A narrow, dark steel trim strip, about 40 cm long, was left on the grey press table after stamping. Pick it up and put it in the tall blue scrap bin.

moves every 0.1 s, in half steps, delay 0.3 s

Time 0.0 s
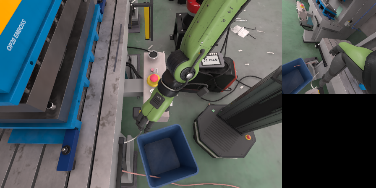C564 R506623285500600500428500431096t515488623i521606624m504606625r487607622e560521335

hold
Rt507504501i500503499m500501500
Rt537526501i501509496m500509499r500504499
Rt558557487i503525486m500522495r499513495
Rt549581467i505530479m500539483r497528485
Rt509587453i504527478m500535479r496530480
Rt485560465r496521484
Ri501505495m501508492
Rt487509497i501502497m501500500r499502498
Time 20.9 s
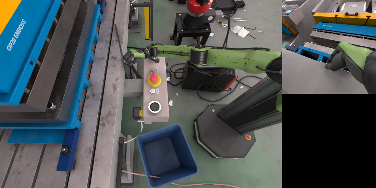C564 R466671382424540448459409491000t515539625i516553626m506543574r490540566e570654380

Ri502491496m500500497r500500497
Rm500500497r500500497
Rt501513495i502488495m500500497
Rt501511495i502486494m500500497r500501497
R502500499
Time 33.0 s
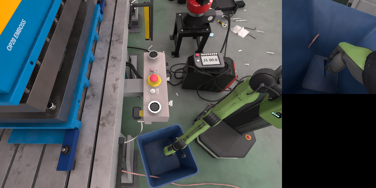C564 R540820261519595475402517488006t515531624i517561625m506544565r490542558e599725312

Rm500500502r500499504
Rm500500502
Rm500500502
R500498500m500500502
R499492498498502501500m500500502
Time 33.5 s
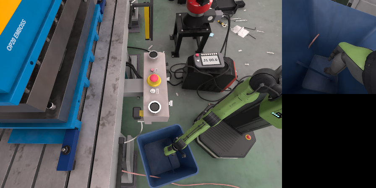C564 R540820261519595475402517488016t515525624i515569625m506543570r490540566e599725312

R499484498494504502500m500500502
R502470499489508506500m500500502
R504458500486510508500
R508444499484510508500m500501502
R510434498482510509500
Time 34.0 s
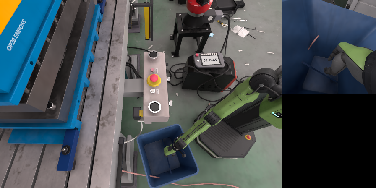C564 R539818260518594472402515490016t515525624i515569625m506543572r490540566e601726314

R513426500478510510500
R513418500475510512500
R513410500473510512500
R512406498469510514500
R512404498468510512500
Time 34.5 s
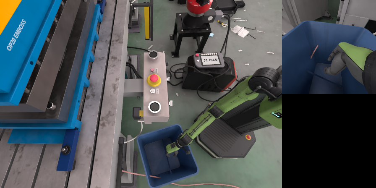C564 R541801260507589455400506497016t515525624i515569625m506544574r490540566e614734328

R512406498468508512500
R512408498469506514500
R512416498471504513500
R509430496474502510500
R507448497481502507500
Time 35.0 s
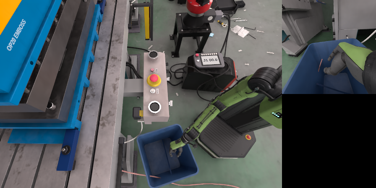C564 R543777259494574433400496505016t515525624i515569625m506544574r490540566e623737340

R504472499489500504500
R502490499
hold
hold
hold
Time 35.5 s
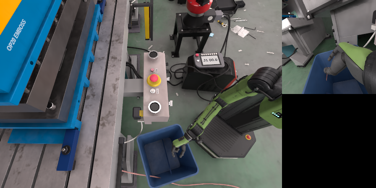C564 R545762258488562422401490507016t515525624i515569625m506544574r490540566e627737346

hold
hold
hold
hold
hold
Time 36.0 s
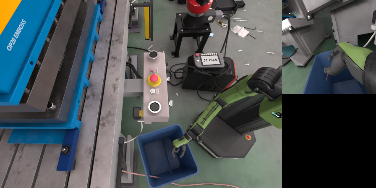C564 R545762258488561422401490507016t515525624i515569625m506544574r490540566e627737346

hold
hold
hold
hold
hold
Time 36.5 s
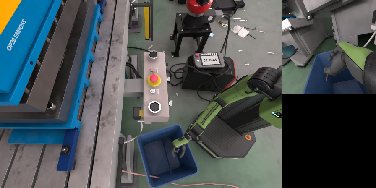C564 R545762258488561422401490507016t515525624i515569625m506544574r490540566e627737346

done
